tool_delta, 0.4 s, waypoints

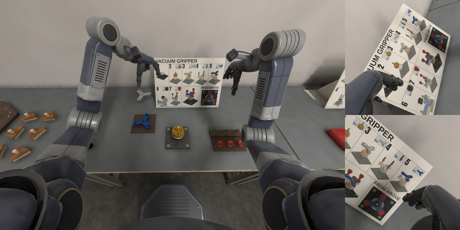R 263 332 437, 0 100 0, 0 0 100, 96, tips 15 -12 123, 21 106 124, 4 106 125, -13 107 122, -28 104 102. L -109 321 463, 0 100 0, -68 0 -73, 96, tips 15 12 123, 24 -106 124, 6 -106 126, -10 -40 66, -22 -39 59. Base. Head 0 52. Camera 589, 0 79 61, 100 0 0

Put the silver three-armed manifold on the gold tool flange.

R500500500 L373480568500500478500t500500501i500500500m500500500r500500500l500500499 B500500500
